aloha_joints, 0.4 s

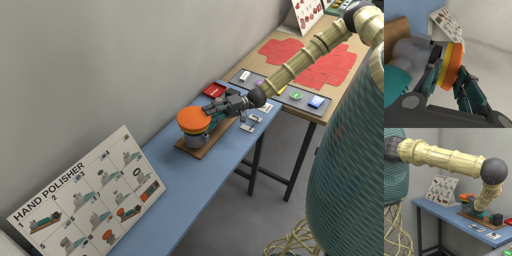R joints 72 66 63 112 -124 35 95, 642 -180 150, 49 87 0, 0 0 100, 35. Torso joints 806. Base. Camera 161 527 929, 44 -55 -71, -80 -59 -4
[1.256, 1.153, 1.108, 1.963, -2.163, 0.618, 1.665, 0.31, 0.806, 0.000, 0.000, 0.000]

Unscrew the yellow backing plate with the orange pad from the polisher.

[1.332, 1.123, 1.042, 1.896, -2.355, 0.684, 1.871, 0.00, 0.806, 0.000, 0.000, 0.000]
